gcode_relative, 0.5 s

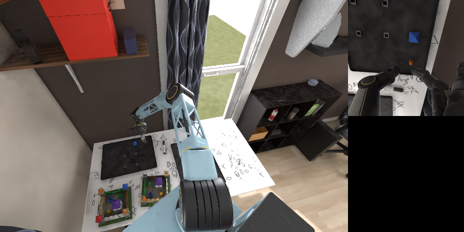R 805 -136 113, -2 0 -100, 92 -39 -1, 28, tips 0 -27 176, 30 124 157, 0 25 178, -30 125 157. Base. Camera 4 154 1218, 55 -43 -72, -62 -79 0

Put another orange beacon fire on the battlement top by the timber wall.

G91 G1 X14.4 Y-9.7 Z-37.9
